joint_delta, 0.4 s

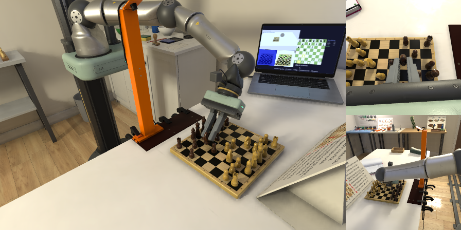R joints -39 89 -64 54 25 63 92, 716 24 794, 7 -69 -72, -99 -11 0, 13. Torso joints 530. Camera 1032 -346 1169, -67 52 -53, 65 76 -7

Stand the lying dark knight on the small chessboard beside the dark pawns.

R504520497488511497507497
